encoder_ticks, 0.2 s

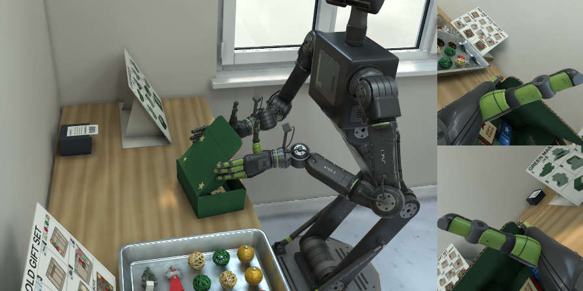R joints 18 17 -55 116 -37 -55 147, 483 38 973, 60 79 -13, 79 -61 -7, 96, tips 122 2 32, 27 141 99, 7 142 112, -14 139 104, -26 64 112. L joints -1 38 -35 130 -33 -44 147, 457 118 968, 66 -73 -17, -74 -67 1, 96, tips 122 -1 32, 26 -141 99, 9 -143 111, -16 -140 103, -30 -109 99. Torso joints 440. Base. Camera 802 1416 1791, -20 -84 -51, -98 22 2
2250,2247,1421,3367,1630,1425,3715,96,122,2,32,27,141,99,7,142,112,-14,139,104,-26,64,112,2042,2481,1644,3522,1671,1542,3715,96,122,-1,32,26,-141,99,9,-143,111,-16,-140,103,-30,-109,99,440,0,0,2048

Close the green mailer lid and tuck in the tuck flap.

2233,2249,1417,3363,1613,1453,3734,96,122,0,31,27,141,99,6,141,114,-21,127,113,-24,63,112,2020,2471,1648,3513,1638,1576,3732,96,122,0,31,26,-141,99,7,-140,114,-13,-135,107,-29,-108,100,440,0,0,2048
